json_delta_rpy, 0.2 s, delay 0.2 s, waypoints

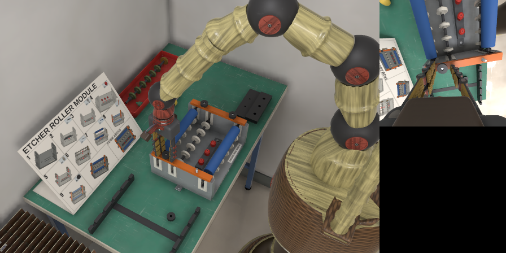R 552 143 137, 0 0 -100, -99 16 0, 42. Base. Camera 95 818 1232, 31 -57 -76, -88 -48 0

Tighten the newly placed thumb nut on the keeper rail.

{"arm": {"position": {"x": 0.3, "y": 0.5, "z": 0.1}, "rotation": {"roll": -0.1, "pitch": 0.1, "yaw": 47.2}}, "base": {"forward": 0.4, "left": -0.4, "turn_left": 0.0}}
